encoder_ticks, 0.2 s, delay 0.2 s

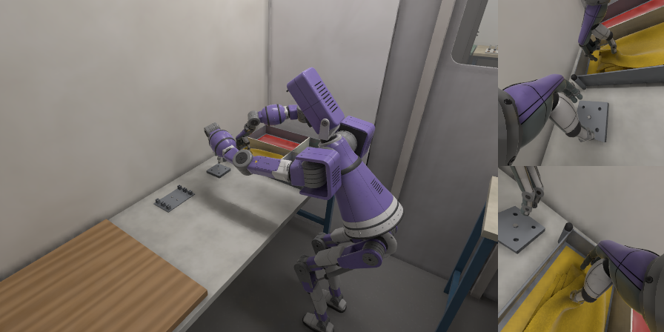R joints 130 25 -106 65 85 -61 42, 683 -130 869, -20 0 -98, 98 3 -20, 33, tips 14 14 124, 15 80 125, 7 44 74, -10 41 66. L joints 113 11 -53 41 73 -77 -32, 700 67 904, -6 8 -99, -58 81 10, 70, tips 15 -4 125, 21 -89 125, 4 -89 125, -13 -90 122. Torso joints 330. Base. Camera -335 1154 1760, 52 -68 -52, -80 -60 -2
3526,2333,838,2784,3010,1359,2525,33,14,14,124,15,80,125,7,44,74,-10,41,66,3331,2175,1440,2515,2877,1173,1689,70,15,-4,125,21,-89,125,4,-89,125,-13,-90,122,330,0,0,2048

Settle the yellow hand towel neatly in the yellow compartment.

3495,2301,842,2725,3022,1343,2520,34,15,14,124,15,81,125,7,44,74,-10,40,65,3331,2175,1440,2515,2877,1173,1690,70,15,-4,125,21,-89,125,4,-89,125,-13,-90,122,330,0,0,2048
